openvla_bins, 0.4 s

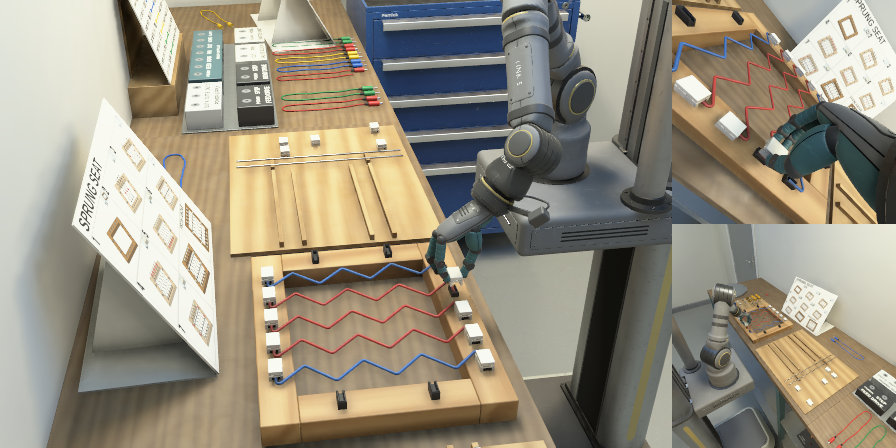R 177 73 1186, 2 86 51, -99 8 -10, 14, tips 13 25 104, 20 51 106, 5 51 105. Base. Camera 743, -2 -86 -51

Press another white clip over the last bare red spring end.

128 128 129 128 128 128 2 128 128 128 128 128 128 128 128 128 128 128 128
